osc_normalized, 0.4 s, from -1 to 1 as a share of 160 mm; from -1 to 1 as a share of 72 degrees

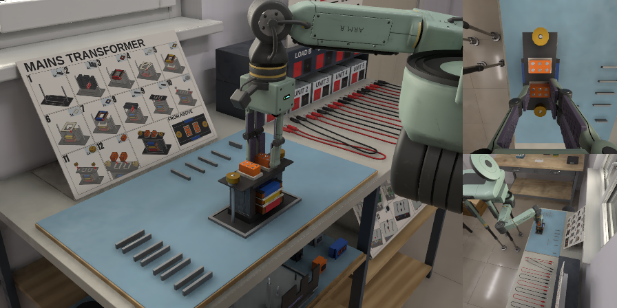R 561 -172 126, 0 0 -100, 99 -14 0, 33. Base. Camera 171 516 512, 50 -74 -44, -83 -56 0

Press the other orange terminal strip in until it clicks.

[-0.003, 0.005, 0.000, 0.000, -0.002, 0.000, 0.20, 0.000, 0.000, 0.000]
